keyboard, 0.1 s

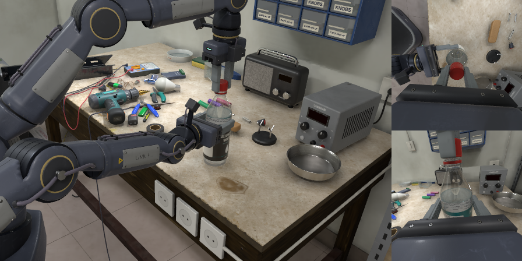R 82 469 897, 58 7 81, 81 0 -58, 71. L 84 368 898, 0 100 0, 73 0 69, 33. Camera 606, 2 49 87, 100 -4 0

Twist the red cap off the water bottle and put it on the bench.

R> x5 L> q11 x33
